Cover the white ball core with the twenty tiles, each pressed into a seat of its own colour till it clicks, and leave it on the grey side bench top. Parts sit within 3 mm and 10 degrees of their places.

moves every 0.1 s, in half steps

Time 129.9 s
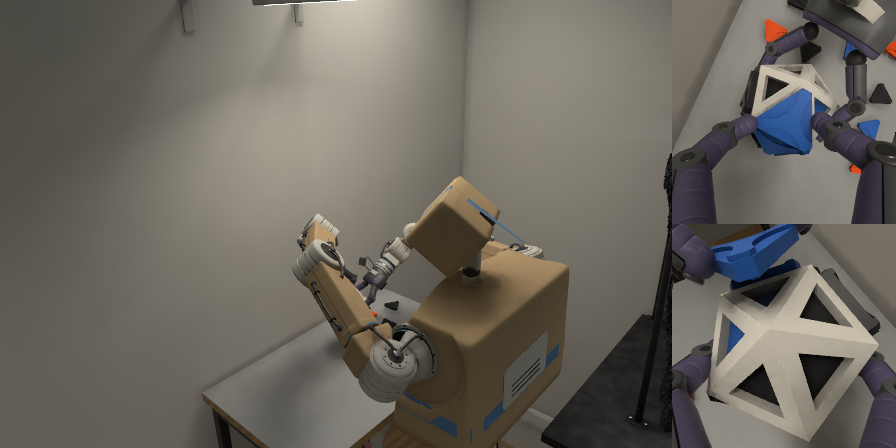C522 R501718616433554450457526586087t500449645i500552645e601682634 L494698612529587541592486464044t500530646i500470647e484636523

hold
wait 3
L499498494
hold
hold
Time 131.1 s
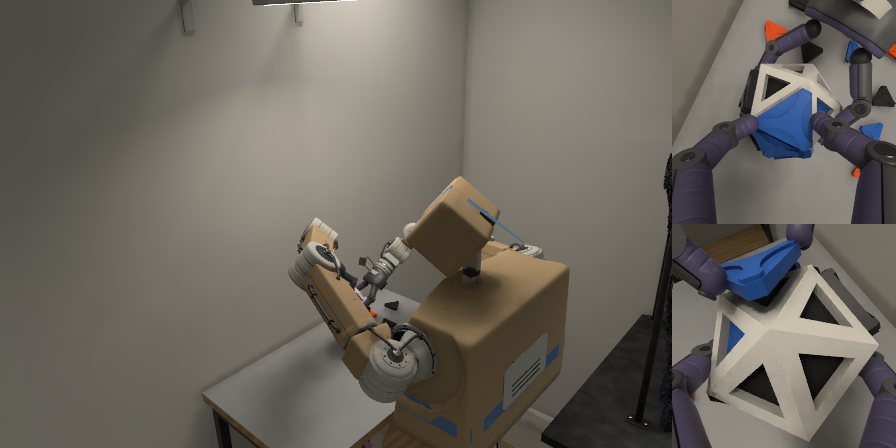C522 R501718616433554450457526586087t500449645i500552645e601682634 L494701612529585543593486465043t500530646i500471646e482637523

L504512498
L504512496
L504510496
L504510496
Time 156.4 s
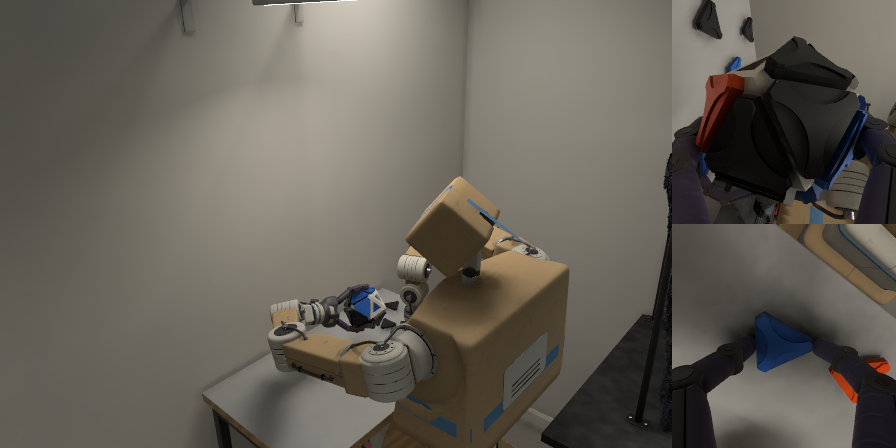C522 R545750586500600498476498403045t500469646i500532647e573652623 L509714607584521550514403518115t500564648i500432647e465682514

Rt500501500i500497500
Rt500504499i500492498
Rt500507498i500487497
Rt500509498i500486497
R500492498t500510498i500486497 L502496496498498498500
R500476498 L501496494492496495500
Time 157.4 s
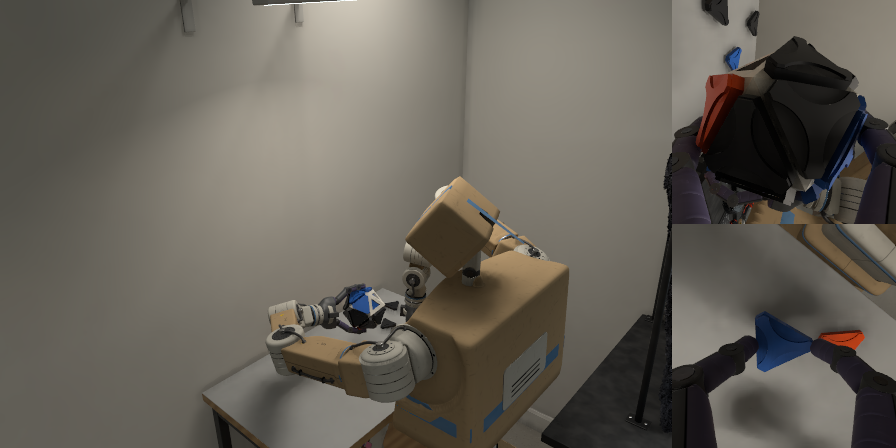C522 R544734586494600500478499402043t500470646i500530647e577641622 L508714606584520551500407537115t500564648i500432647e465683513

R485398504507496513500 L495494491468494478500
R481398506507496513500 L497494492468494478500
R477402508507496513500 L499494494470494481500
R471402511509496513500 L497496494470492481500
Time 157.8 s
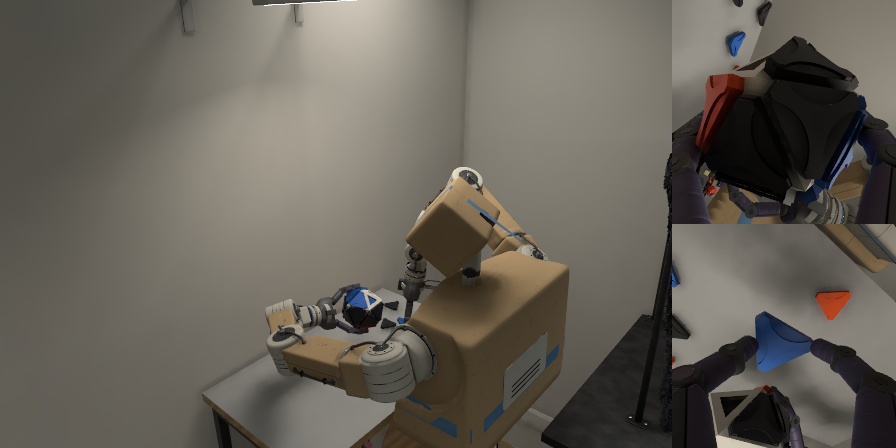C522 R539713588484599505480502402043t500470646i500530647e585627619 L507713605584518550484419556115t500564648i500432647e465683513

R464402512509496513500 L497496492470492479500
R458406514509496513500e523454474 L497494492472494481500
R452410515507496513500e519454470 L497494492475496485500
R445418520509496513500e514456463 L499494494483498490500
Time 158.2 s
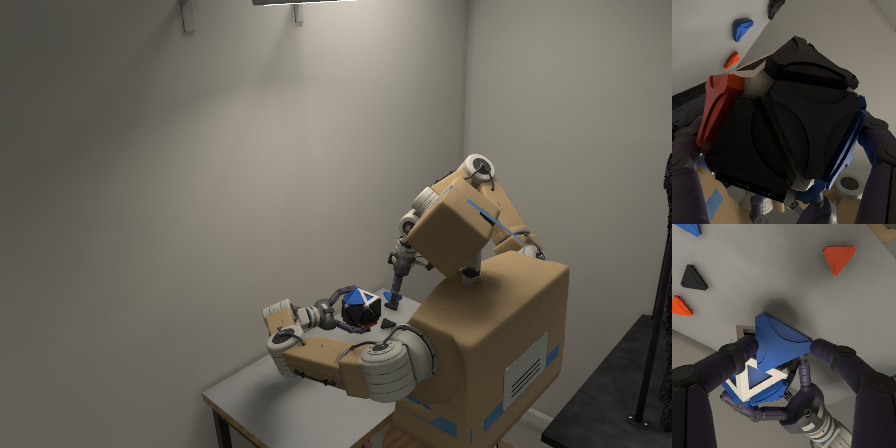C522 R531696591476597509483505402043t500470646i500530647e591617614 L506713604585517551473432568115t500564648i500432647e465684513

R439430524509496513500e502468466 L501496494489498493500
R435450527509496513500e484486476
R433472527509496513500e473500487 L500496496
R443504524507498511500e468514497
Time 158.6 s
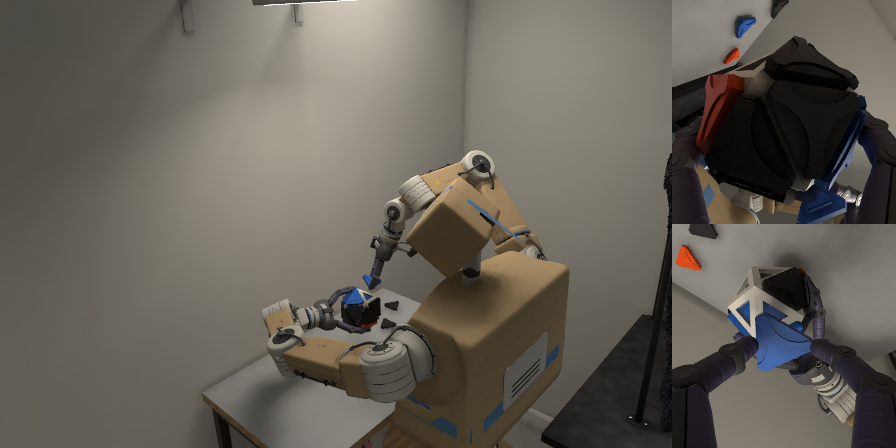C522 R515685597467593514485510402043t500470646i500530647e589612608 L505713604585517551470437572115t500564648i500432647e466684513

R458524520505498509500
R477528512
R489522505
hold
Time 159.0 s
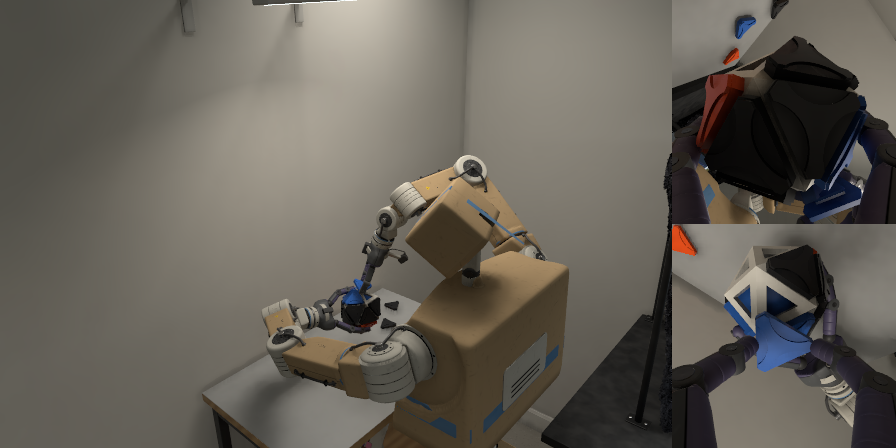C522 R510691600464592515486511402043t500470646i500530647e585616609 L505713604585517551470437571115t500564648i500432647e465684513

R500502498
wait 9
Li500548503
hold
hold
hold
R519508496
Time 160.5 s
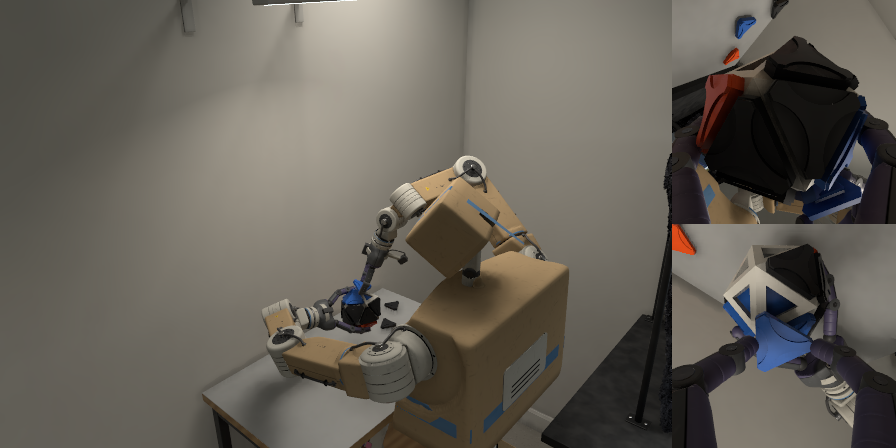C522 R510691600464592515486511402043t500470646i500530647e585616609 L505713604585517551470437571115t500564648i500432647e465684513

R535516496500502502500
R534516498
R522510498
R510504499
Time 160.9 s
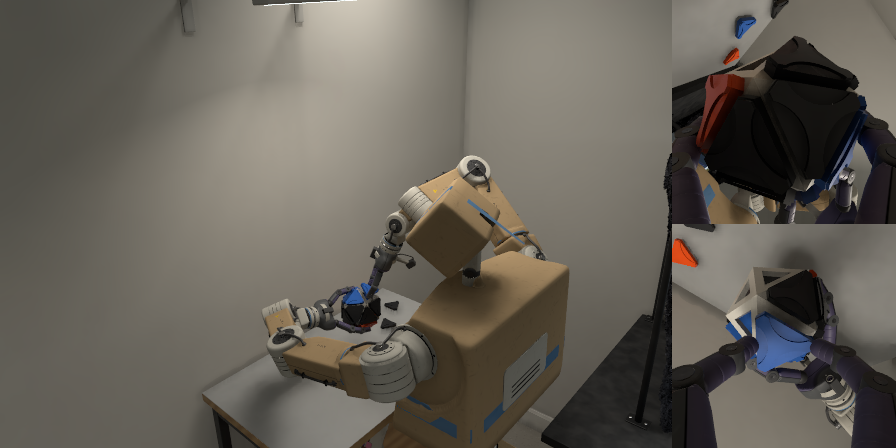C522 R515694600463592515485510402043t500470646i500530647e588617613 L505713604585517551470437571115t500564648i500432647e465684513

R504500498
Lt500471502
hold
Lt500470502
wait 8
R498506500
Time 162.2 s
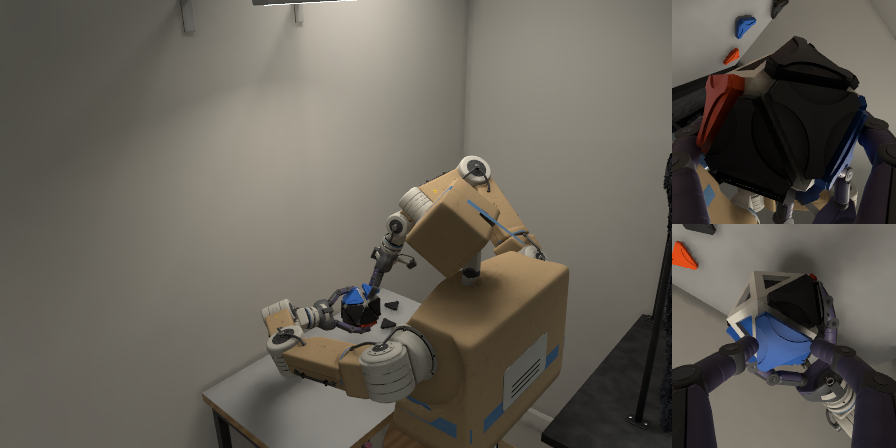C522 R516695600463592515485510402043t500470646i500530647e588617613 L505713604585517551470437571115t500564648i500432647e465684513

R496512502498500500500
R494514501
R496510500
R496510500
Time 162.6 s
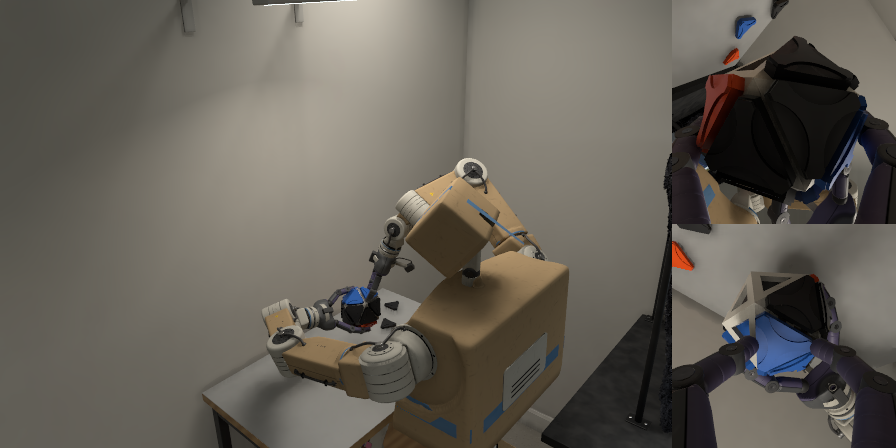C522 R514698601464592514485509402043t500470646i500530647e587619614 L505713604585517551470437571115t500564648i500432647e465684513

R496510500
R496510500
R498510500
R500508500
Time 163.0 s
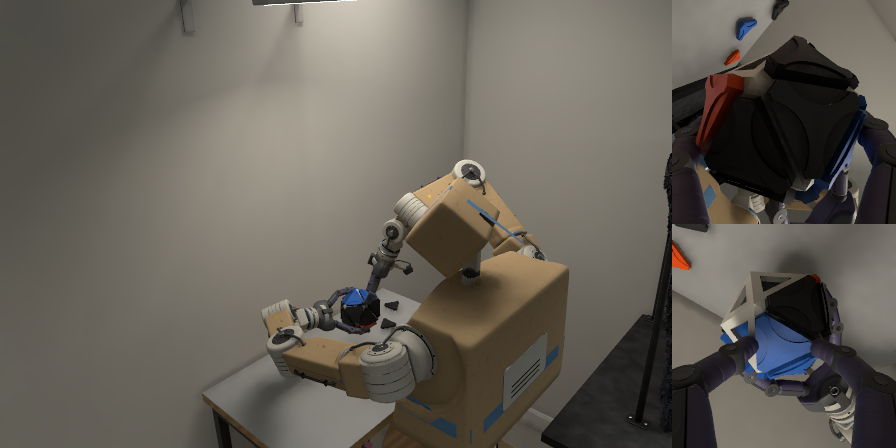C522 R513700601463592514485509402043t500470646i500530646e586620614 L505714604585517551470437571115t500564648i500432647e465684513

R500504500
R502496498
R506490497
hold
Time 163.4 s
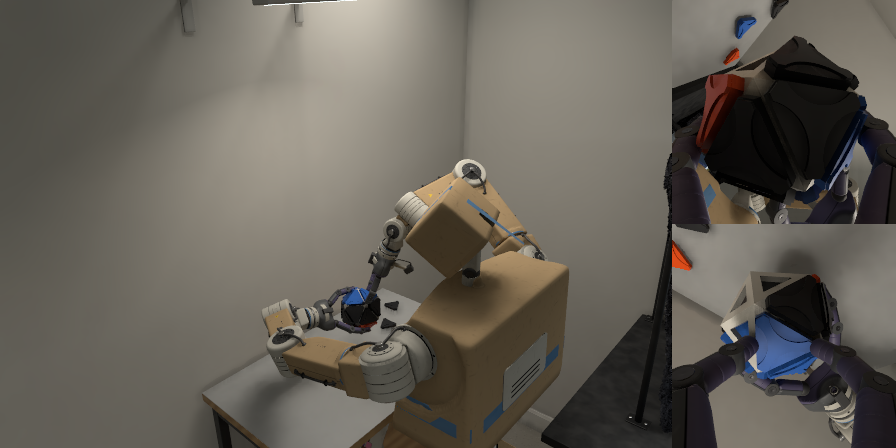C522 R514699601463592514485509402043t500470646i500530646e586620614 L505713604585517550470437571115t500564648i500432647e465684513

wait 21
Li500549503
hold
hold
R502494496t500509498i500488498
R506488497t500504499i500495499
R515472496500502500500t500499500i500501500
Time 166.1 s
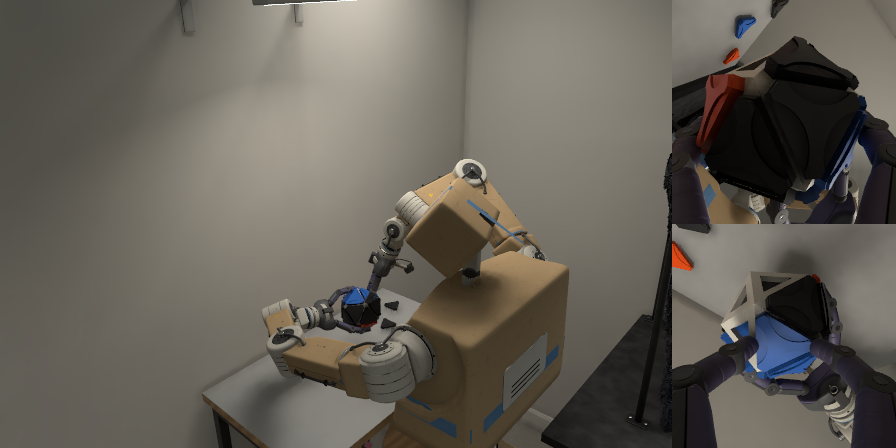C522 R514698601464592514485510402042t500471646i500529647e587620614 L505713604585517550470437571115t500564648i500432647e465684513

R528460497498506498500t500497500i500503500
R549466507492516495500t500489500i500511500e540482504 Lt500471503
R566482523487526495500t500488500i500511500
R569508536483532492500i500509500 L506496497502494502500
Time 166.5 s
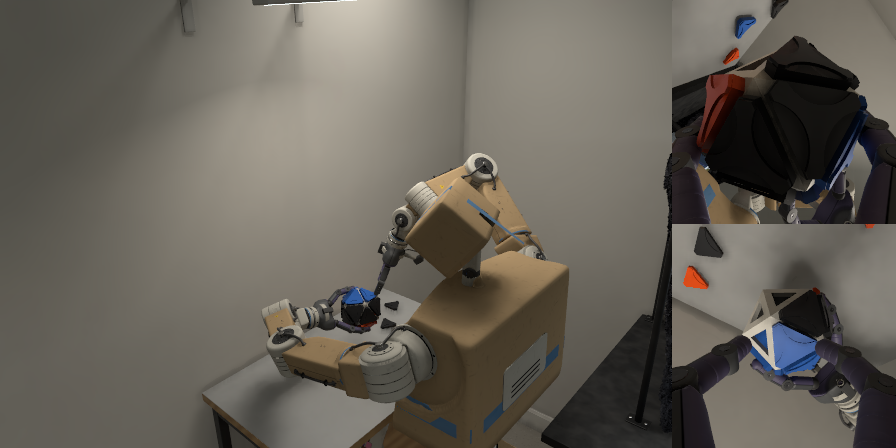C522 R522692602466593514477506403053t500465646i500534646e595616615 L505713604585517551470437571115t500565648i500433648e465684513

R564532543483532492500 L506498497504490504500t500470503i500548503
R558548545485532490500t500499500 L503496492507484507500
R554554544485534490500 L501494492511480511500
R550558544487534491500 L503494492511478513500
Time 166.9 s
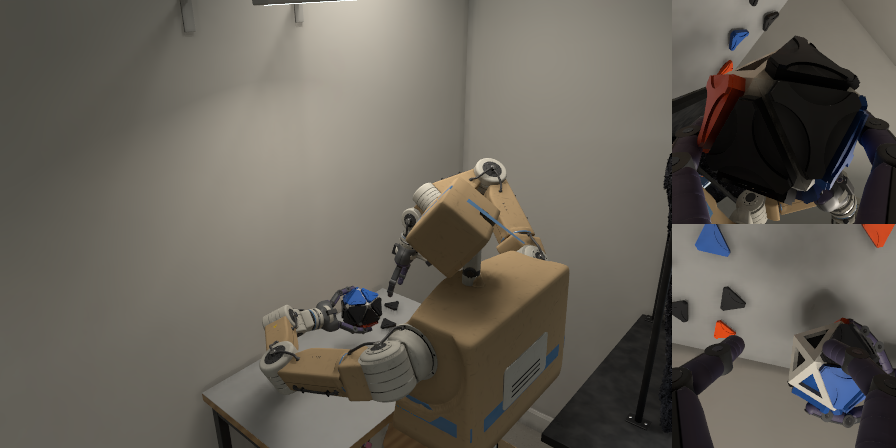C522 R536701613476597509452496412065t500459646i500541646e603624624 L506713604578519560466432565115t500565648i500433648e461692504

R546560541489534491500e517536526 L503494492509480511500
R544562539489534491500 L503494492509480511500e498536466
R540564539489534491500 L503494494509482509500
R536568536489534489500 L503494494507488507500
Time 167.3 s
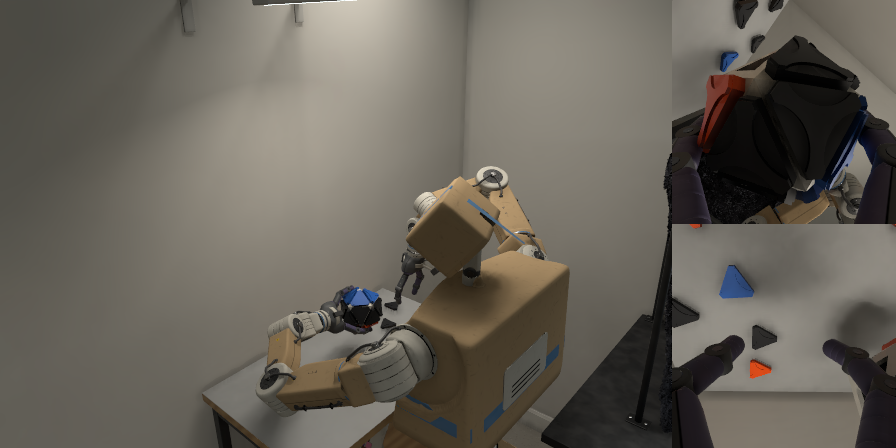C522 R544713621483598506434493425066t500459646i500541646e607632629 L506713603568521571464426557115t500565648i500433648e460699496

R534572536491534489500 L502496496504492504500
R533574534493536489500
R529574529493534489500
R522568522493532491500
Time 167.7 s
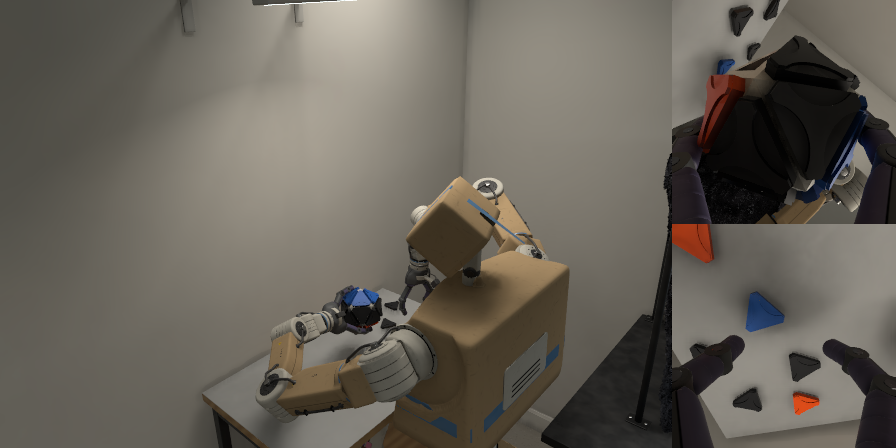C522 R552731629493600501415495447066t500459646i500541646e607642633 L506713603563521574463424553115t500565648i500433648e460700495

R518564518495528491500e481536508
R511550509499520494500
R506536503500512496500
R502518500
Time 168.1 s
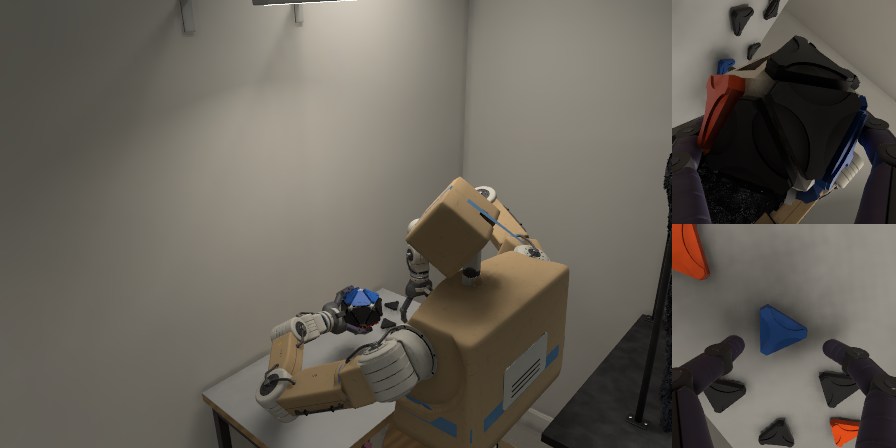C522 R554743632498600499408498461066t500459646i500541646e604648634 L506713603563521574463424553115t500565648i500433648e460701495

R500504498
hold
hold
hold
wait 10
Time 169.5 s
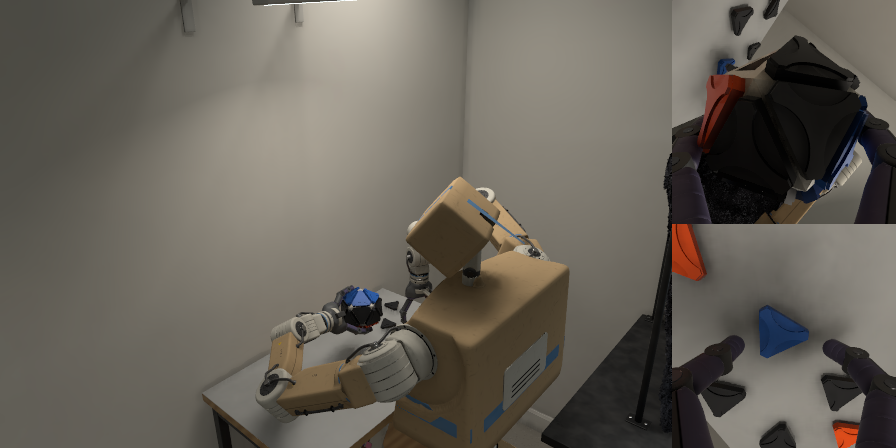C522 R554744632498600499408498461066t500459646i500541646e604649635 L506713603563521574463424553115t500565648i500433648e460701495

R500510498t500505500i500495500
R500524498
R500526498t500505500i500495500
R500518498t500505500i500495500
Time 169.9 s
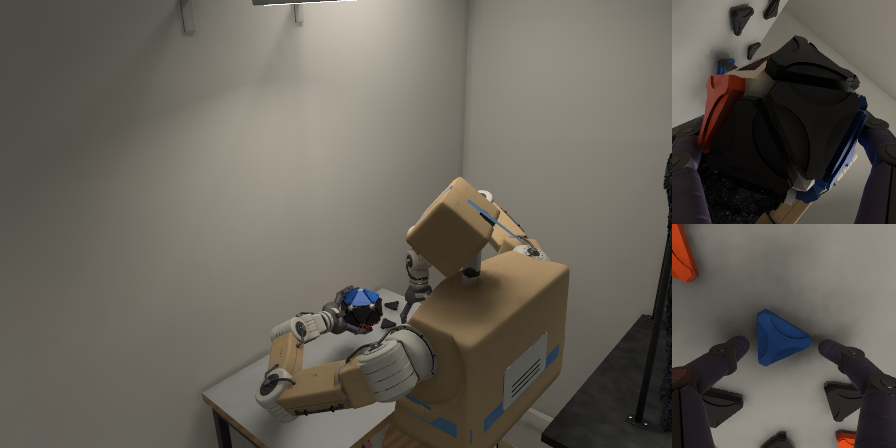C522 R554748632498600499408498461058t500463646i500537647e602651635 L506713603563521574463424553115t500565648i500433648e460701495

R500508496t500505500i500495500
Rt500505500i500495500
Rt500505500i500495500
Rt500505500i500495500
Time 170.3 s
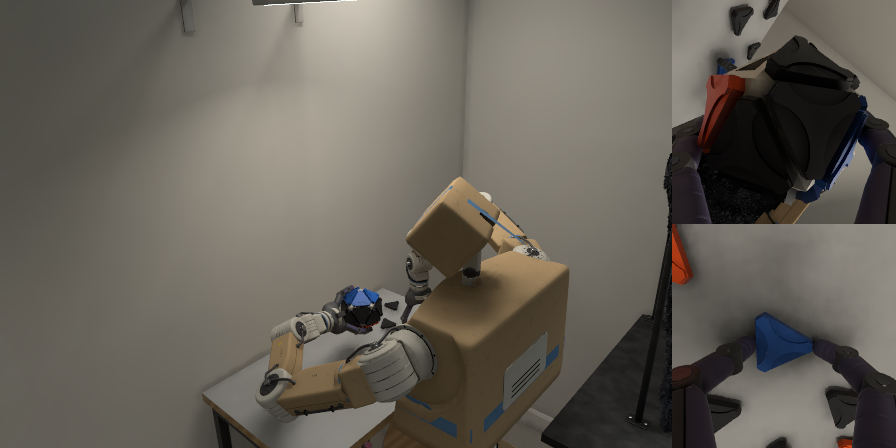C522 R554750632498600499408498461045t500469646i500532647e602652635 L506713603563521574463424553115t500565648i500433648e460701495

Rt500501500i500498500
Rt500504499i500493498
Rt500507498i500488497
R500496498t500509498i500486497
R500480498t500510498i500486497
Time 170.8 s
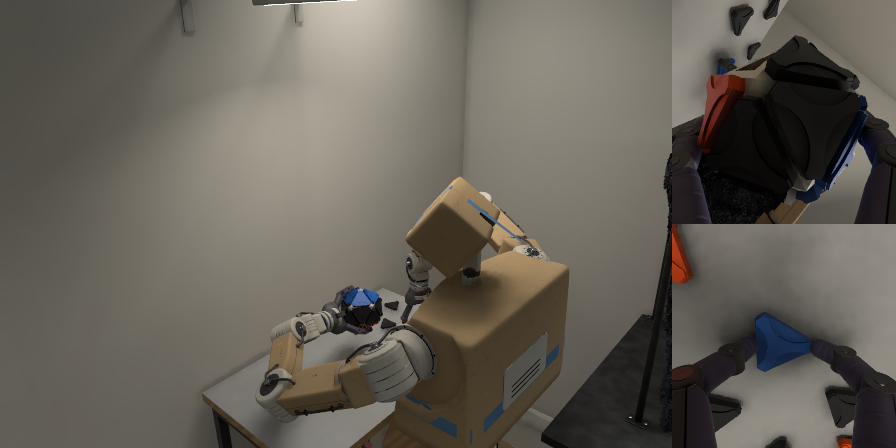C522 R554750632498600499408498461043t500470646i500530646e602652635 L506713603563521574463424553115t500565648i500433648e460701495

R498460498498500502500
R492434497491494505500
R486412498485486510500
R478396498480480516500e523454490
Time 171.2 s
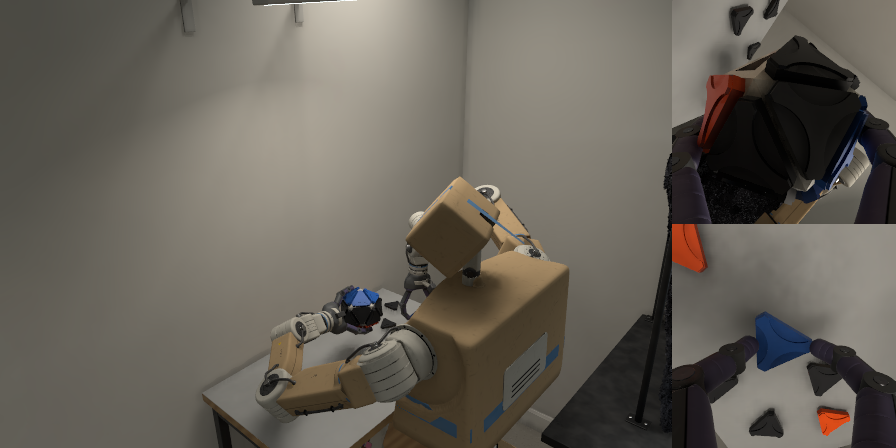C522 R552735632493599492411490456042t500471646i500530646e607647635 L506713603564521574463424553115t500565648i500433648e460701495

R468392497476478517500
R460394496476476519500 L500496496
R454398493478476520500
R449398490478478522500
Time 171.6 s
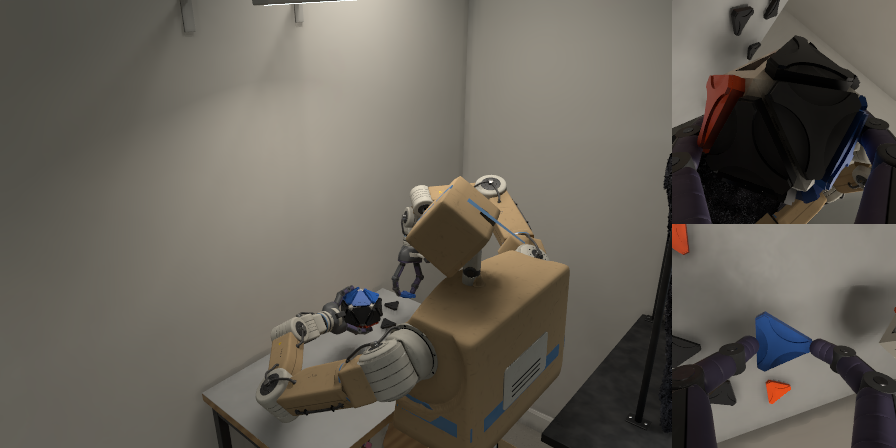C522 R543713631482595473422470445042t500471646i500530646e608638632 L506713603563521574463424553115t500565648i500433648e460700494

R443402486477478524500
R436410481479478526500
R430420476479480524500
R427436470481482524500
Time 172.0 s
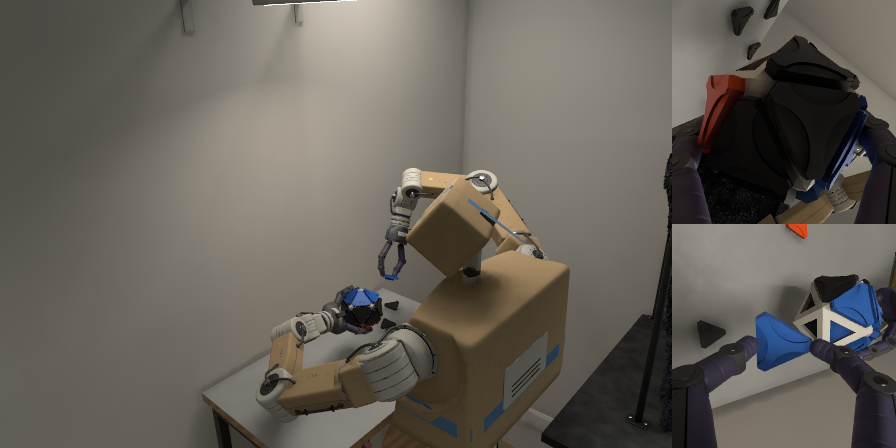C522 R529695627472585456438449441042t500471646i500530646e600633628 L506713603563521574463424553115t500565648i500433648e460700494

R426458462483484524500
R434488457485486523500
R450514456488488517500
R468524464493494511500
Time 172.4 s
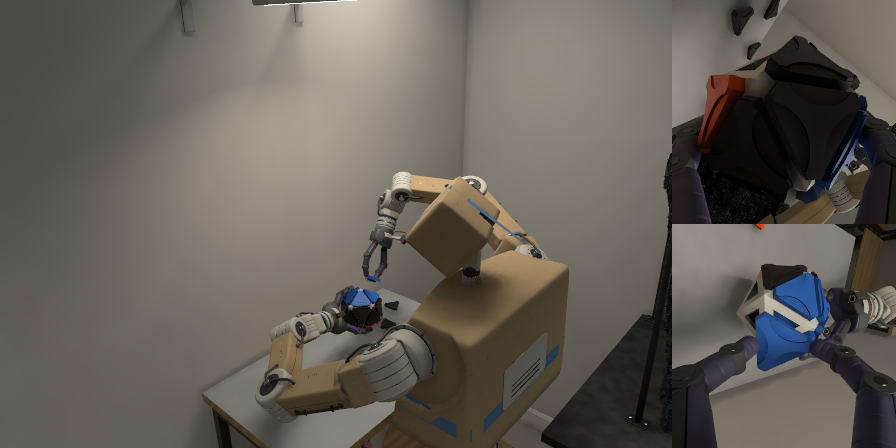C522 R516694619466576445452435441042t500471646i500530646e592637628 L506713603563521574463424553115t500565648i500433648e460700494

R483522474497498506500
R494512485
hold
hold
hold
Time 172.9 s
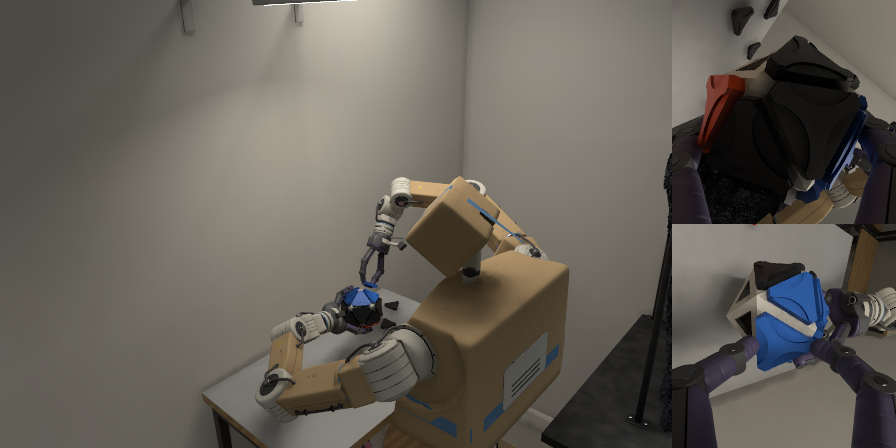C522 R514696617465575444453434441042t500471646i500530646e592640629 L506713603563521574463424553115t500565648i500433648e460700494

hold
hold
R503500494
hold
Li500547503
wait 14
R501506490
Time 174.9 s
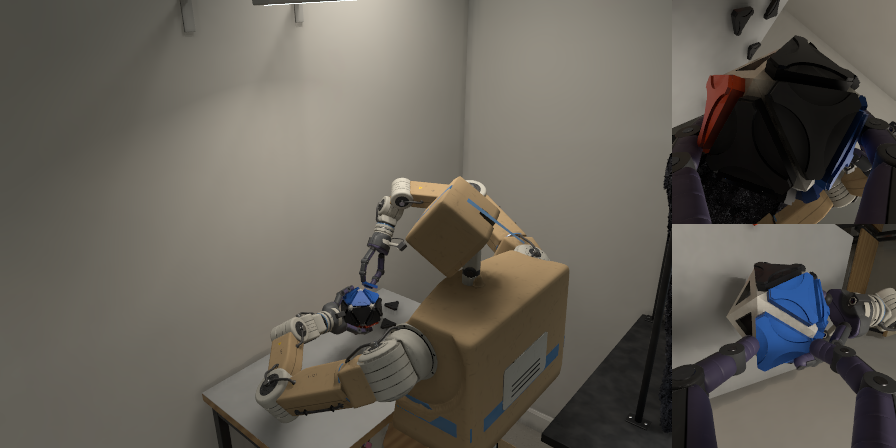C522 R515696616465575444453434441042t500471646i500530646e593640629 L506713603563521574463424553115t500565648i500433648e460700494

R500512486500502502500
R498514486
R497510488
R497508488
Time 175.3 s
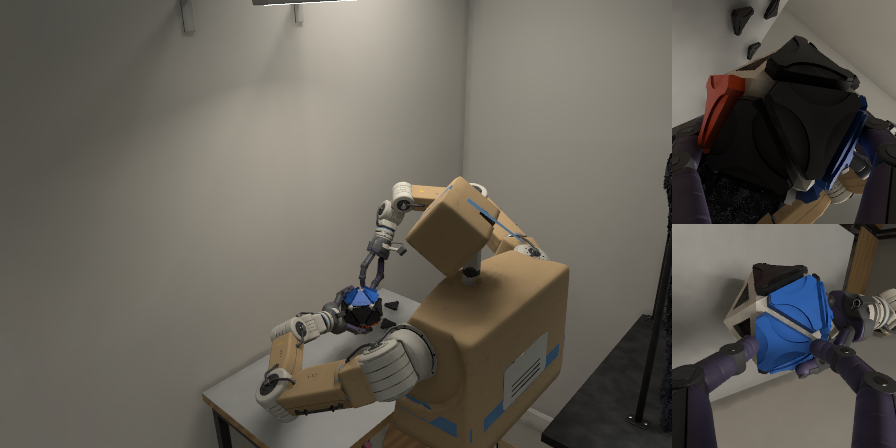C522 R514699614464575444453434441042t500471646i500530646e594643631 L506713603563521574463424553115t500565648i500433648e460700494

R497508488
R497508490
R497508490
R497506490 Li500548503
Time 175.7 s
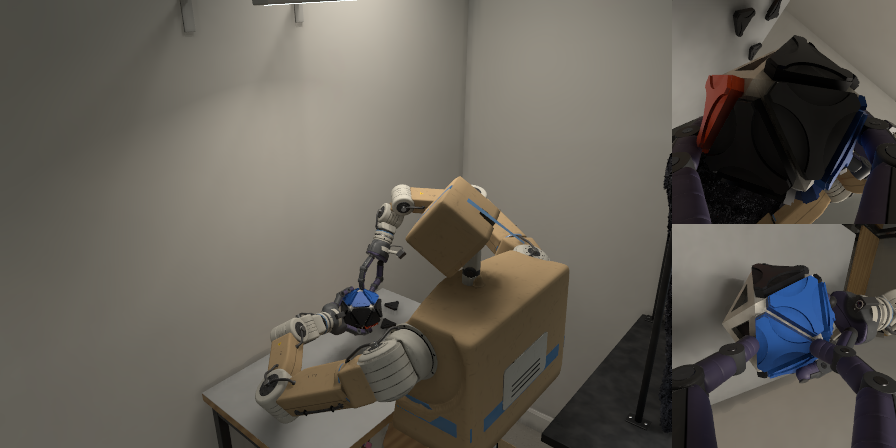C522 R513701613464575445453434442042t500471646i500530646e594644631 L506713603563522574463424554115t500564648i500432648e460700494

R499502492 L504490500502500500500
R502496496 L504490500
R504490500
R504492498
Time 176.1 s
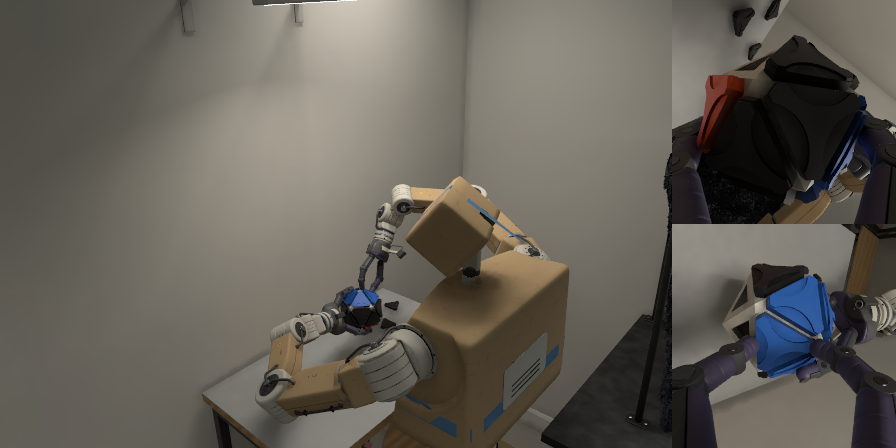C522 R513700613464575444453434442042t500471646i500529646e594644631 L506713603563521574463424553115t500564648i500433648e460700494

hold
hold
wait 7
R502494498t500506499i500492499
R506490503t500501500i500499500
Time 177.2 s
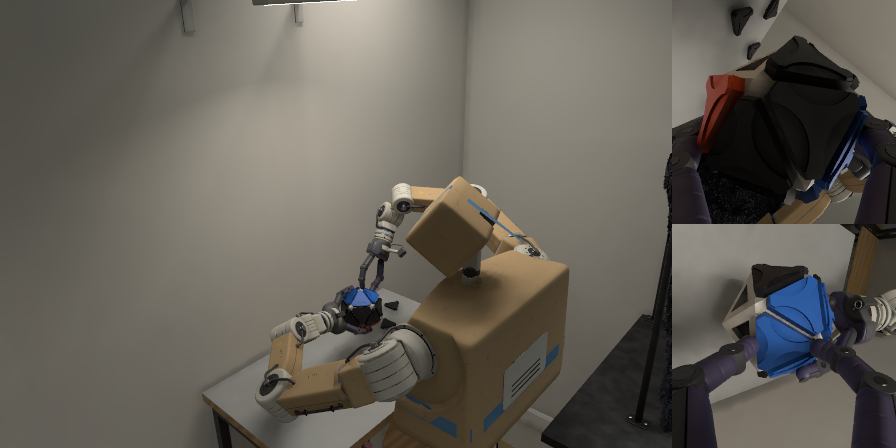C522 R514700614464575444453434441042t500471646i500530647e594644631 L506713603563521574463424553115t500565648i500433648e460700494

R512478515500500498500t500498500i500502500e499476492
R523468531504500496500t500496500i500504500e496464485
R537480552515502488500t500488500i500512500e484458478
R547504569524506481500t500489500i500510500e473458473 L500496496502500500500
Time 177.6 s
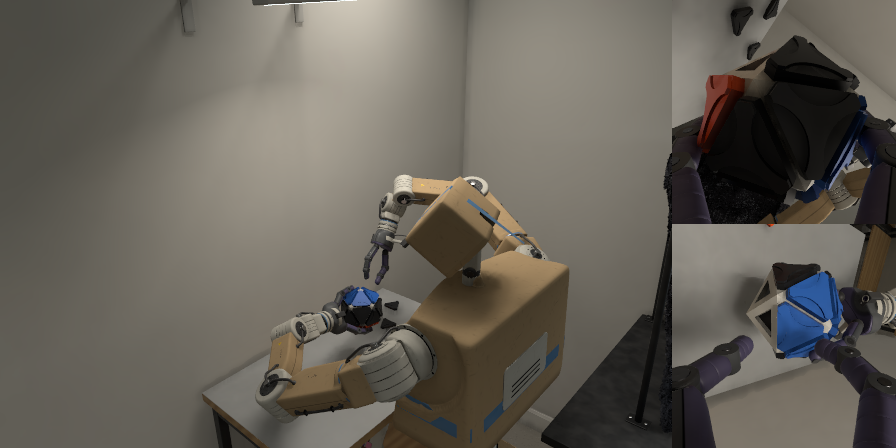C522 R518696621466578448450438439051t500466646i500534647e594638629 L506713603563521574463424553115t500565648i500433648e460701494

R545540571529508475500 L500498496510498501500
R536572560531508475500 L502500496518498500500
R527596543531506475500 L502500498528498501500
R523604533531506475500 L500502498536496502500
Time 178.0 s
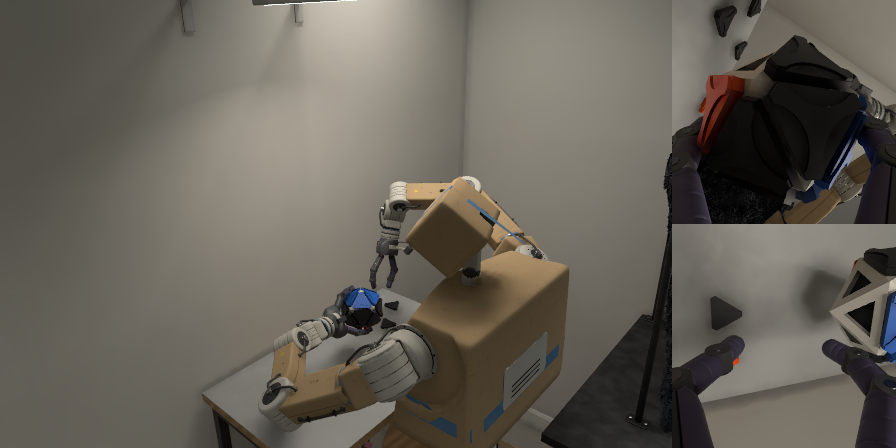C522 R526713636480593469437464431065t500458646i500540646e590637627 L506713603562510578464416540115t500565648i500433648e462705492

R517606526533508477500 L502502496540494502500
R514608520533508477500 L503502494540492502500
R511602513530508479500 L502500496536492502500
R505590507528508483500 L502502496530492501500
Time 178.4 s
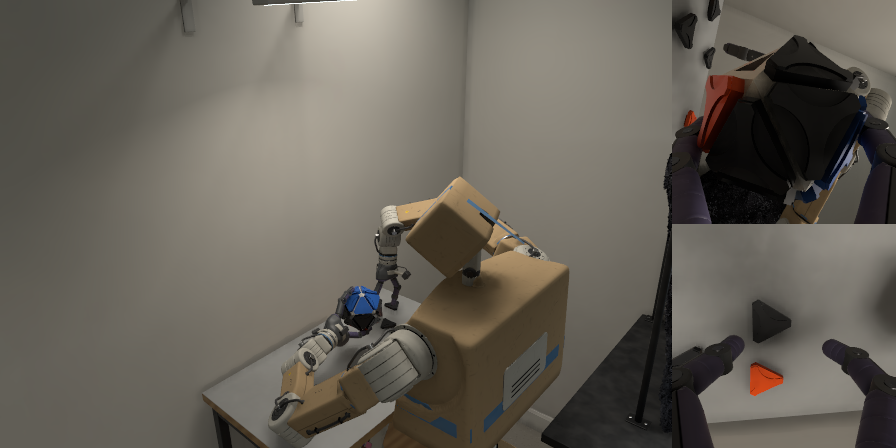C522 R529733640493599488431486429065t500458646i500540646e583645627 L506713603559492581464408517115t500565648i500433648e467713488

R504570502521506488500 L502500496522494500500
R502546498513502493500 L502498496516494502500
R502524496 L502496498
hold
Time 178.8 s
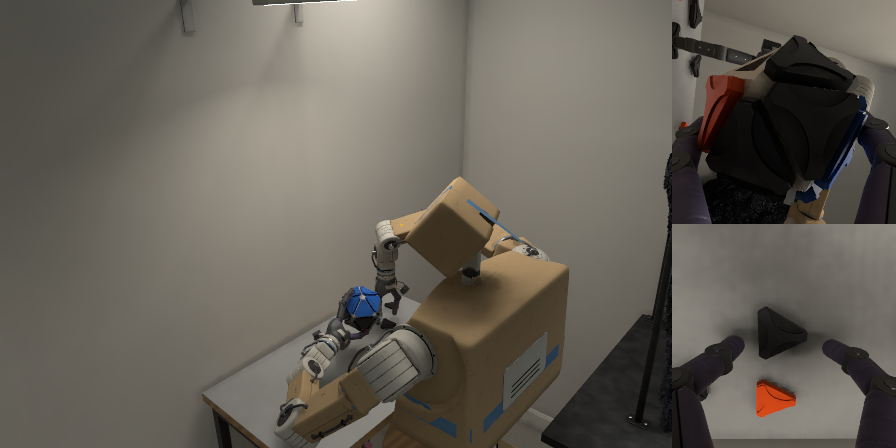C522 R529744641499600498428498430065t500458646i500540646e578651626 L506714603555483581465406504115t500565648i500433648e470716488

hold
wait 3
R500496498
hold
R502496498
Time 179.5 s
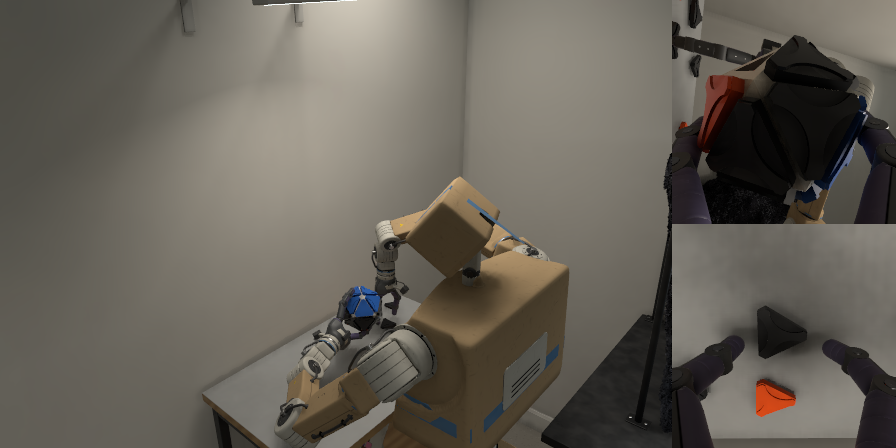C522 R529744641499600499428498430065t500458646i500540646e578651626 L506714603556483581465406504115t500565648i500433648e470716488

hold
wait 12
R500512498t500505500i500495500
R500524500
R502526500t500505500i500495500
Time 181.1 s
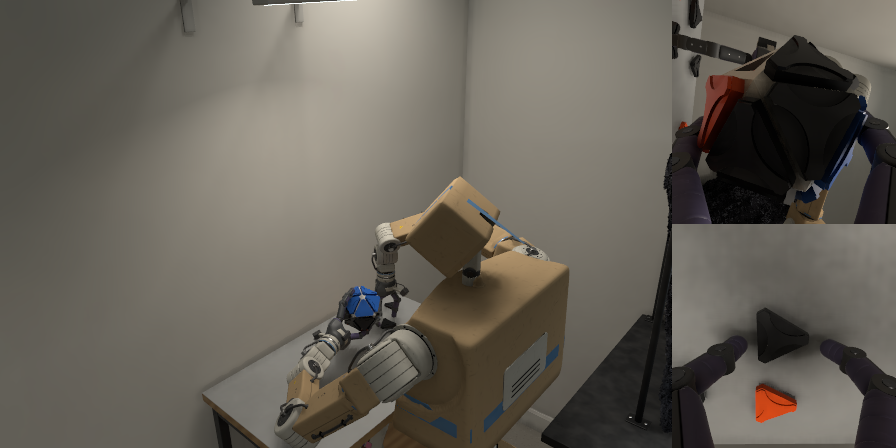C522 R529747642499600498428498430059t500462646i500537646e578653626 L506714603556483581465406504115t500565648i500433648e470716488

R502518498t500505500i500495500
R502508496t500505500i500495500
Rt500505500i500495500
Rt500505500i500495500
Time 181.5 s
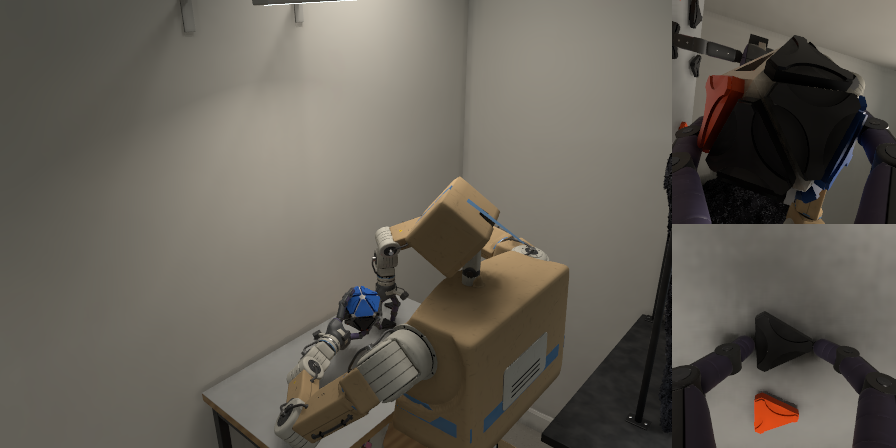C522 R529750642499600498428498430048t500468646i500532646e577655626 L506714603556483581465406504115t500565648i500433648e470716488

Rt500505500i500495500
Rt500502500i500498500 Li500549503
Rt500504499i500493499
Rt500508498i500487497
Rt500509498i500486497 L502496498502500500500
